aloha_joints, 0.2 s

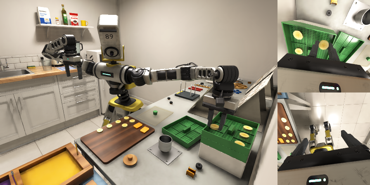R joints 122 37 -78 118 -51 104 -92, 281 -111 262, 0 0 -100, 0 -100 0, 110. L joints 56 107 -49 67 -84 102 -47, 212 692 157, 0 0 -100, -19 -98 0, 31. Torso joints 351. Base. Camera 809 716 486, -78 -51 -35, -55 83 0
[0.979, 1.874, -0.853, 1.177, -1.471, 1.773, -0.820, 0.29, 2.133, 0.653, -1.360, 2.063, -0.897, 1.807, -1.598, 1.00, 0.351, 0.000, 0.000, 0.000]

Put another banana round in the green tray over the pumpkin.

[0.987, 1.882, -0.901, 1.191, -1.452, 1.736, -0.816, 0.23, 2.133, 0.653, -1.360, 2.063, -0.897, 1.807, -1.598, 1.00, 0.351, 0.000, 0.000, 0.000]
